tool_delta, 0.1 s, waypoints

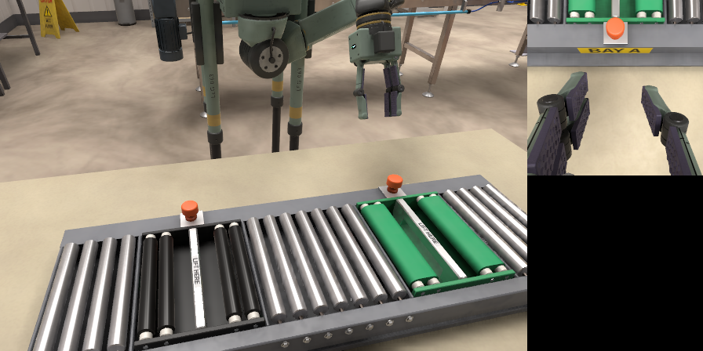R 226 312 662, 10 88 -46, -98 0 -21, 50. Base. Camera 1307, 0 58 81, 100 -1 0

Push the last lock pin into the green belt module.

done
